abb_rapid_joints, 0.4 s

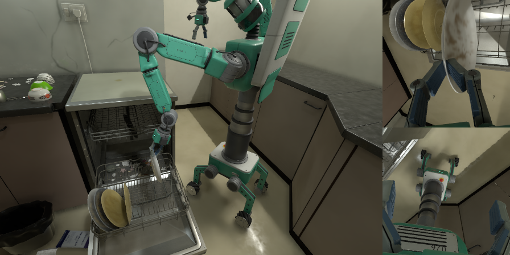R joints 165 -4 38 92 -7 -74 40, 400 -34 964, 0 0 -100, 0 -100 0, 116. L joints 114 34 -29 131 -9 43 -61, 226 583 480, 20 34 -92, -45 -80 -40, 4. Torso joints 230. Base. Camera -344 1086 1103, 49 -70 -52, -81 -59 5
T_ROB_R: MoveAbsJ [165.0,-3.7,38.0,91.9,-6.6,-73.9,39.5], vmax, fine, tool0;
T_ROB_R: g_MoveTo 116.0;
T_ROB_L: MoveAbsJ [114.3,34.1,-29.2,131.0,-8.7,43.2,-60.8], vmax, fine, tool0;
T_ROB_L: g_MoveTo 3.9;
Set_torso [230.4];
Set_base [0.0,0.0,0.0];

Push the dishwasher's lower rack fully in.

T_ROB_R: MoveAbsJ [165.0,-3.6,38.0,92.0,-6.6,-73.9,39.5], vmax, fine, tool0;
T_ROB_L: MoveAbsJ [94.4,36.9,-17.0,118.3,-7.6,48.5,-62.6], vmax, fine, tool0;
T_ROB_L: g_MoveTo 0.0;
Set_base [0.0,0.2,0.0];
